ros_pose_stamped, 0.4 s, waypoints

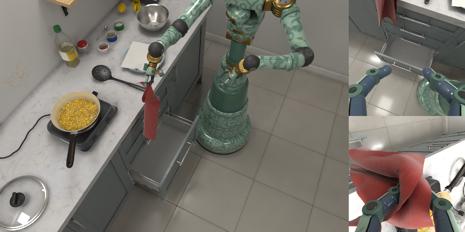R 608 -236 1177, 61 1 -79, 78 -15 60, 0, tips 0 -4 98, 0 6 98. L 429 40 1176, 21 -64 -74, -95 -31 0, 30, tips 0 21 96, 0 -20 97. Camera 1258 266 2193, -47 -27 -84, -45 89 -3
right_pose: {position: {x: 0.6078, y: -0.2360, z: 1.1774}, orientation: {x: 0.716, y: 0.619, z: 0.249, w: 0.205}}
right_gripper: {position: 0.0000}
right_thumb: {thumb_x: 0.0000, thumb_y: -0.0040, thumb_z: 0.0982}
right_index: {index_x: 0.0000, index_y: 0.0055, index_z: 0.0984}
left_pose: {position: {x: 0.4294, y: 0.0400, z: 1.1758}, orientation: {x: 0.755, y: -0.548, z: 0.290, w: 0.211}}
left_gripper: {position: 0.0298}
left_thumb: {thumb_x: 0.0000, thumb_y: 0.0207, thumb_z: 0.0963}
left_index: {index_x: 0.0000, index_y: -0.0200, index_z: 0.0971}

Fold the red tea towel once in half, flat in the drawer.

right_pose: {position: {x: 0.6097, y: -0.2359, z: 1.1714}, orientation: {x: 0.715, y: 0.618, z: 0.252, w: 0.209}}
right_thumb: {thumb_x: 0.0000, thumb_y: 0.0196, thumb_z: 0.0824}
right_index: {index_x: 0.0000, index_y: -0.0258, index_z: 0.0747}
left_gripper: {position: 0.0301}
left_thumb: {thumb_x: 0.0000, thumb_y: 0.0202, thumb_z: 0.0963}
left_index: {index_x: 0.0000, index_y: -0.0198, index_z: 0.0971}
